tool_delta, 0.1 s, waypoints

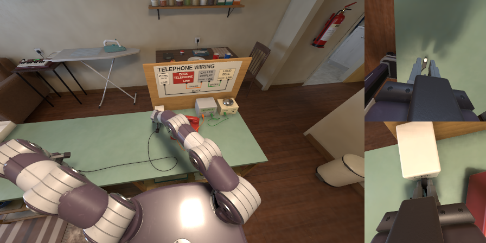R -172 738 634, -8 83 55, 99 0 14, 14. L -662 715 241, -1 100 0, -16 0 99, 22. Base. Camera 775, 0 76 65, 100 0 0

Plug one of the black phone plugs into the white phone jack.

R505501503500501500486 L500502504500500500500 B500500500
